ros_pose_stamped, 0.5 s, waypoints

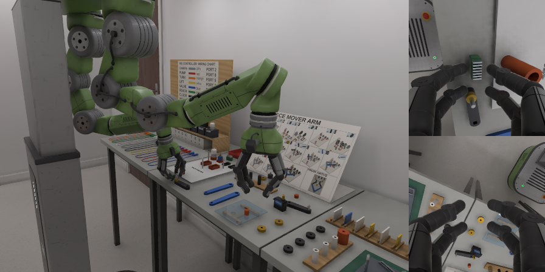R 236 -549 196, 0 0 -100, -45 89 0, 30, tips 18 -23 146, 18 23 147, -18 23 147, -18 -23 147. L 321 -16 27, 22 -1 -97, 97 -4 22, 25, tips 18 21 147, 18 -21 147, -18 -21 147, -18 21 146. Base. Camera -243 -958 480, 59 77 -25, 80 -60 2
right_pose: {position: {x: 0.2357, y: -0.5493, z: 0.1956}, orientation: {x: -0.232, y: 0.973, z: -0.001, w: 0.001}}
right_gripper: {position: 0.0297}
right_thumb: {thumb_x: 0.0184, thumb_y: -0.0230, thumb_z: 0.1464}
right_index: {index_x: 0.0184, index_y: 0.0227, index_z: 0.1467}
right_middle: {middle_x: -0.0184, middle_y: 0.0227, middle_z: 0.1467}
right_ring: {ring_x: -0.0184, ring_y: -0.0227, ring_z: 0.1467}
left_pose: {position: {x: 0.3205, y: -0.0160, z: 0.0272}, orientation: {x: 0.716, y: 0.689, z: 0.078, w: 0.081}}
left_gripper: {position: 0.0252}
left_thumb: {thumb_x: 0.0183, thumb_y: 0.0206, thumb_z: 0.1466}
left_index: {index_x: 0.0184, index_y: -0.0206, index_z: 0.1469}
left_middle: {middle_x: -0.0184, middle_y: -0.0210, middle_z: 0.1466}
left_ring: {ring_x: -0.0184, ring_y: 0.0207, ring_z: 0.1465}
base: {forward: 0.0000, left: 0.0000, turn_left: 0.000}

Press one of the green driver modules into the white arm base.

right_gripper: {position: 0.0298}
right_index: {index_x: 0.0184, index_y: 0.0228, index_z: 0.1470}
right_middle: {middle_x: -0.0184, middle_y: 0.0228, middle_z: 0.1470}
right_ring: {ring_x: -0.0184, ring_y: -0.0228, ring_z: 0.1470}
left_pose: {position: {x: 0.3200, y: -0.0157, z: 0.0265}, orientation: {x: 0.716, y: 0.689, z: 0.078, w: 0.082}}
left_gripper: {position: 0.0141}
left_thumb: {thumb_x: 0.0183, thumb_y: 0.0156, thumb_z: 0.1466}
left_index: {index_x: 0.0184, index_y: -0.0146, index_z: 0.1469}
left_middle: {middle_x: -0.0184, middle_y: -0.0160, middle_z: 0.1466}
left_ring: {ring_x: -0.0184, ring_y: 0.0157, ring_z: 0.1465}
